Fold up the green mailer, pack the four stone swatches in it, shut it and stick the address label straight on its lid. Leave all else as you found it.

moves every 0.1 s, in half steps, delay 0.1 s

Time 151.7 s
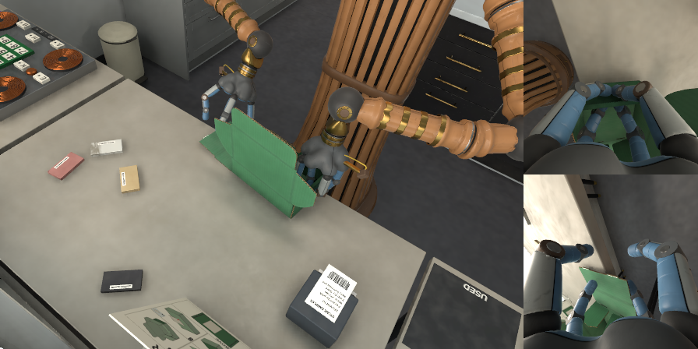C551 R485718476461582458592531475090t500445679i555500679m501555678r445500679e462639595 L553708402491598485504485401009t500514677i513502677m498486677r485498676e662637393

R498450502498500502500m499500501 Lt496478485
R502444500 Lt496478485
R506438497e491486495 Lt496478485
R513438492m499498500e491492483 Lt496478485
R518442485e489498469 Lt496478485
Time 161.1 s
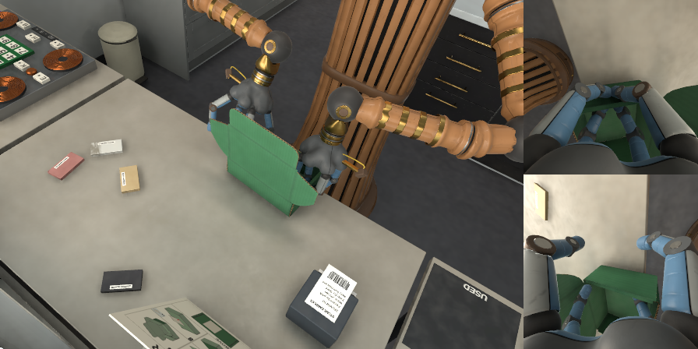C551 R497702445465589471593535496130t500426679i573500679m497576679r427500679e450622540 L552709403490598486504486401008t500512676i510500675m494484677r484496676e662637393

hold
Rm522468493
Rm522468493
Rm523468493
Rm523468493
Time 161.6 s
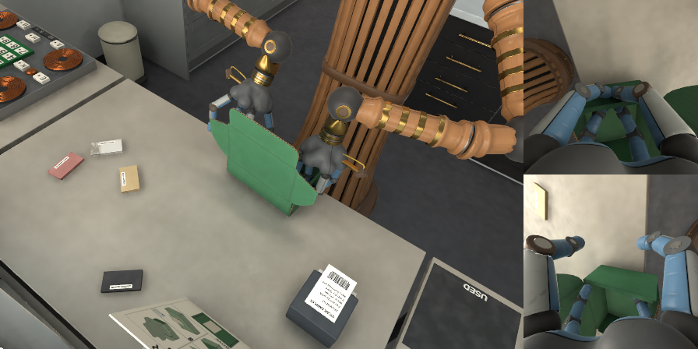C551 R497702445465589471594535496129t500426679i573500679m498575679r427500679e450623540 L552709403489598486504487401008t500512676i510500675m494484677r484496676e662638393

hold
hold
Rm522468492
R488500512 L512506488
R486500515505492505500m522467492 L514506485
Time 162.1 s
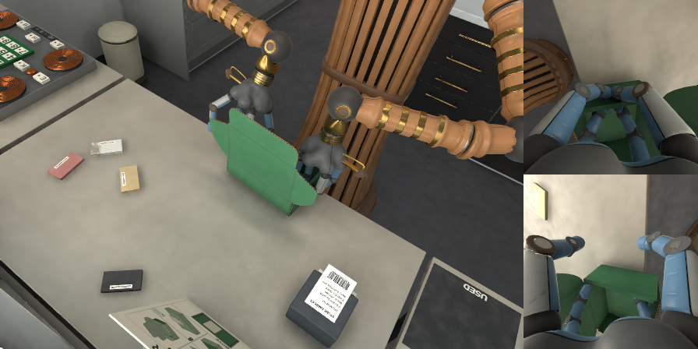C551 R497702445465589470594535496129t500426679i573500679m499575679r427500679e450623540 L552709403489598486504487401008t500512676i510500675m494484677r484496676e662638393

R484500515505490505500 L516504485
L517504483
R484498513m523467492
R482498513 L517506483
R482498513505492507500m524467492
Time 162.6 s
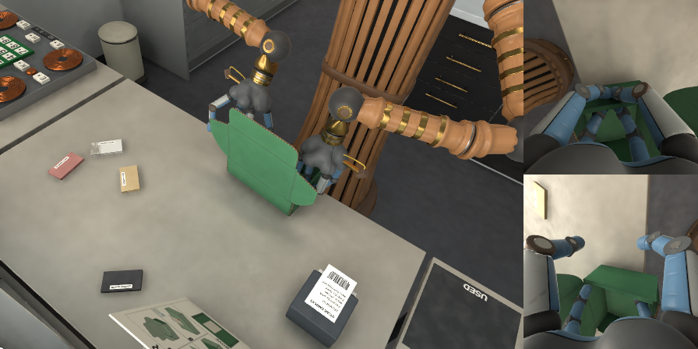C551 R497702445466589470594535497129t500426679i573500679m499575679r427500679e450622541 L552708403489598487503487401008t500510675i509499675m493483677r483495677e663637393

Rm524466492 Lt500486490i477501484m507530481
R486500515507492507500
Rm525465492
hold
R484498513m525464491
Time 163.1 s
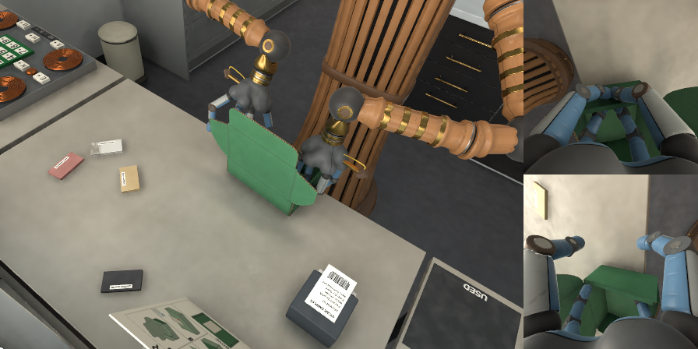C551 R497702445466589469594535497130t500426679i573500679m499576679r427500679e450622541 L552708403489598487503487401007t500510675i509499675m492483677r482495677e663637393

R482498515507490507500 L517506481
R480500516507488507500 L519506479
R480502516508488509500m526464491 L519506479
Rm526463491 L519506479r529506482
R482500513m527463491 L521506478
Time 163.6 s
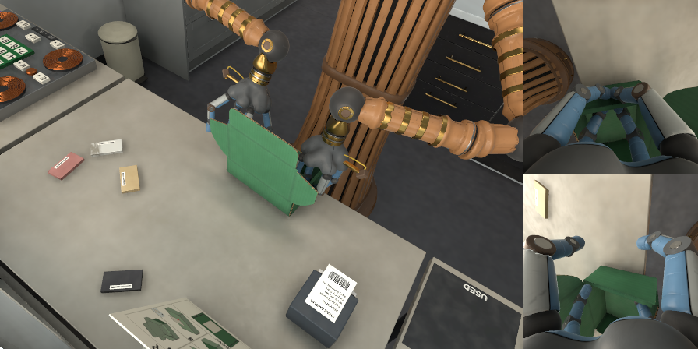C551 R496702446466589469593535500130t500426679i573500679m498576678r427500679e450621542 L553708403489598487503487401007t500509675i509498675m492482678r482494677e663637393

hold
Rm528462490 L521506478
Lm509531480
Rm529461490
Rm530461490
hold
R486504515507494505500m531460489 L517506481
R488510512507498503500 L515506483
R490512512506500501500m531460489 L513506483
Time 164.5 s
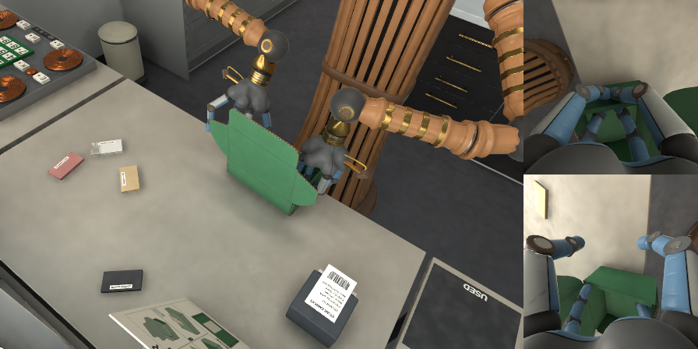C551 R496703446467589470594534498129t500426679i573500679m498575679r427500679e450623542 L553708403489598487503487401007t500509675i509498675m491482678r482494677e663637393

R490510512506500501500 L512506486
R490510512510498500500m530463489 L512506486
R492510514514498498500m528465489 L510506486
R493512515514496498500
R491514518514496498500m526468489r502501501
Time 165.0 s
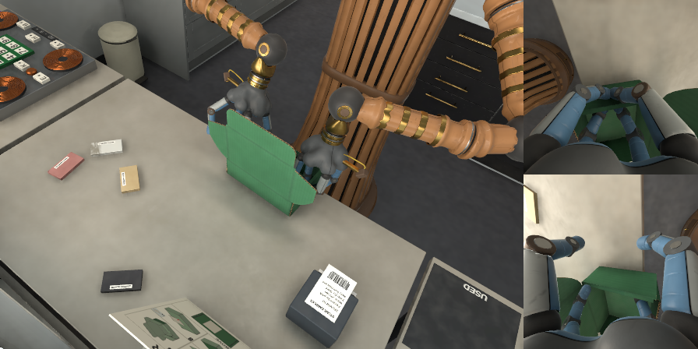C551 R497705445470592473595529493122t500426679i573500679m503568679r424499678e451625543 L552708403489598486503487401007t500509675i509498675m492482678r482494677e662637393

R491518520m526471489
R490520522514494502500m525473489r505503502
R490522522516494501500m525475490r507503502
R488524522518494499500m526477491r509504502
R488528524520494499500m526479492r511505503
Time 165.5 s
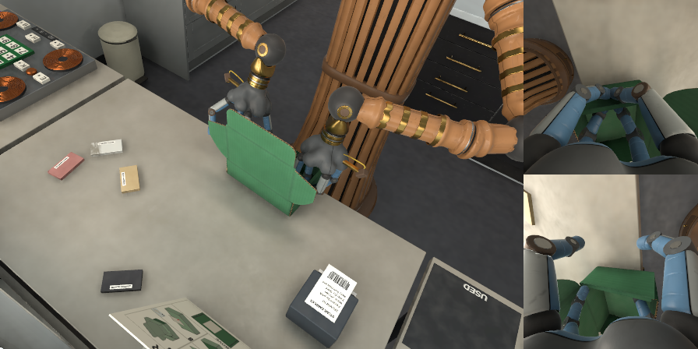C551 R498706446472592472596527491119t500426679i573500679m501565679r420497677e451626545 L552708403489598486503487401007t500509675i509498675m492483678r482494677e662637393

R490530524m526480492r512505503
R490530524522494500500m527482492r515506503
R488530524m528484493r518506503
Rm528485493r520507502
Rm528486494r523508502
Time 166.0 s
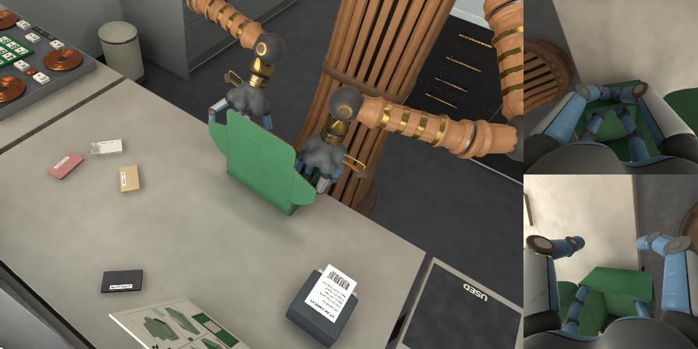C551 R498706447473592471596526491121t500426679i573500679m499567678r415497678e451627547 L552708403489598486503487401007t500509675i509498675m492483678r482494677e662637393

Rm528487494r526508501
Rm528487495r528508501
Rm528488495r530508501
Rm528489495r532508500
R491526518r534509500 L510506488
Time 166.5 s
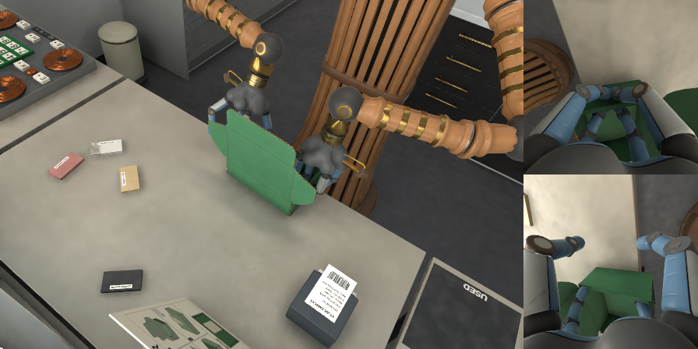C551 R498706447473592471596525491123t500426679i573500679m501569678r416498678e451627547 L552708403489598486503487401007t500509675i509498675m492483678r482494677e662637393

R491518516521496505500m526489496r536509499e498482464 L508506488
R492510512517496507500m525489496r537509499 L507506491
R495502507514496508500r538507497 L505506493
R495498505510498509500m522487496r533505497 L505506495
R501498504505504507500m514486497r528502496
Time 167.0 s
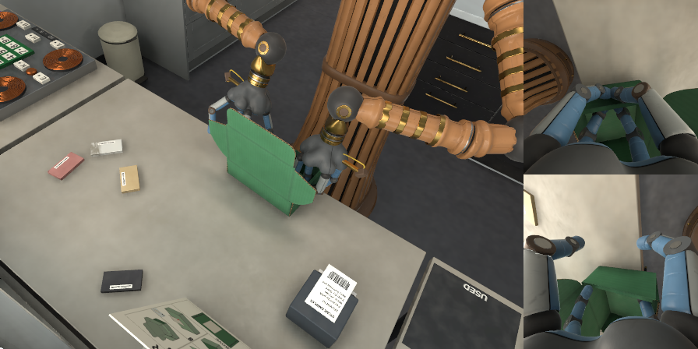C551 R498705446470590469595528489129t500426679i573500679m514575678r431504680e451626545 L552708403490598486503486401007t500510675i509499675m492483677r482494677e661638393

R505498503501508506500m508484498r521502497
R509498503501508504500m503484498r515501497 L507506493
R511496502500508502500m499485499r509500498
R506498501m496487499r503499499
R502498500m495491500r496499500 Li477500483m507529481
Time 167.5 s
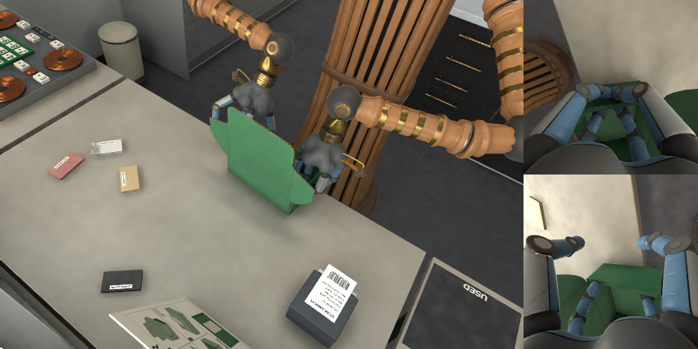C551 R500703446465588468593530480122t500426679i573500679m519568677r448507677e453629542 L552708403490598486504486401007t500510675i509500675m493484677r483495677e661637393

Rm494494500r492498501
Rm494496500r489497501 Lr528504482
Rm494498500r488496501
Rm495500500r488495501
R500500502500500500500m495501500r490497500
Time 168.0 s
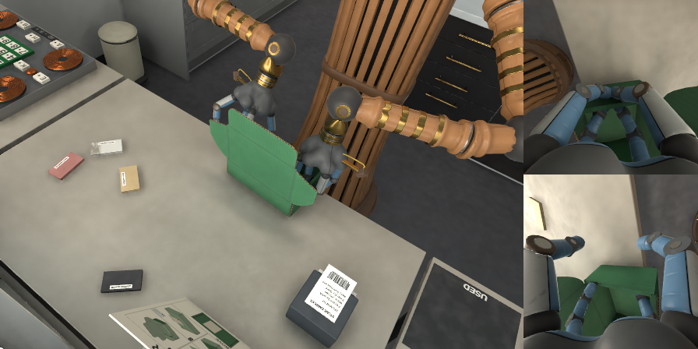C551 R500703445464588470593531481120t500426679i573500679m509566678r435503678e453629541 L552708403490598485504486401007t500511675i509500675m493484677r483496677e662637393

R504494499t500502500i498500500m496501501r495498500
R513480492501504496500m495502501
R515462491503506493500t500504500i496500500m495501501r503500500
R503444504506508487500i496500500m496497500r504500500
R481438521507510483500t500501500i499500500m498499500r501500500
